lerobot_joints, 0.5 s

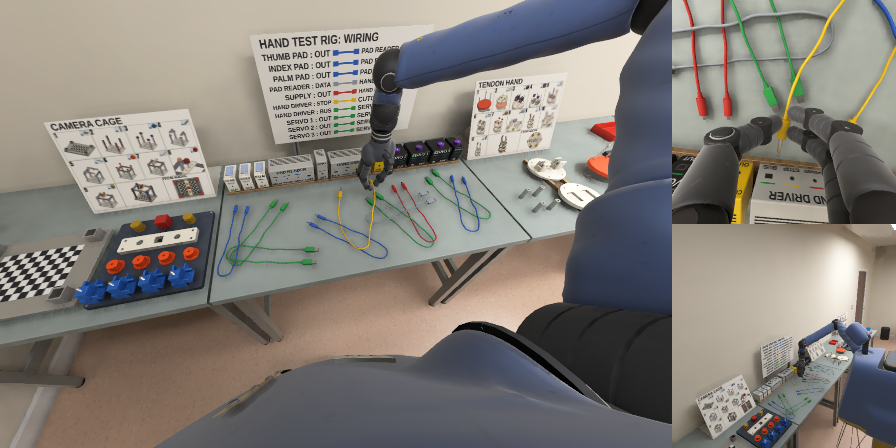R joints 116 43 -126 113 -67 10 61, 709 -281 62, 0 0 -100, -8 100 0, 5, tips 0 -13 176, 15 13 178, -15 14 178. Torso joints 608. Base. Head -12 52. Camera 130 -22 617, 60 -12 -79, -21 -98 0
{"j1.pos": 115.8, "j2.pos": 43.3, "j3.pos": -126.1, "j4.pos": 112.8, "j5.pos": -66.8, "j6.pos": 9.9, "j7.pos": 61.4, "grip.pos": 3, "thumb_x.pos": 0.0, "thumb_y.pos": -13.4, "thumb_z.pos": 176.2, "index_x.pos": 15.2, "index_y.pos": 13.1, "index_z.pos": 178.1, "middle_x.pos": -15.2, "middle_y.pos": 14.3, "middle_z.pos": 178.3, "t1.pos": 608.3, "forward.pos": 0.0, "left.pos": 0.0, "turn_left.pos": 0.0, "pan.pos": -11.9, "tilt.pos": 52.0}

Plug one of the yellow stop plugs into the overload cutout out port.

{"j1.pos": 116.6, "j2.pos": 46.3, "j3.pos": -128.5, "j4.pos": 108.9, "j5.pos": -67.0, "j6.pos": 10.3, "j7.pos": 50.2, "grip.pos": 0, "thumb_x.pos": 0.0, "thumb_y.pos": 1.7, "thumb_z.pos": 169.7, "index_x.pos": 15.2, "index_y.pos": 1.3, "index_z.pos": 173.5, "middle_x.pos": -15.2, "middle_y.pos": 1.4, "middle_z.pos": 173.4, "t1.pos": 610.5, "forward.pos": 0.0, "left.pos": 0.0, "turn_left.pos": 0.0, "pan.pos": -11.9, "tilt.pos": 52.0}
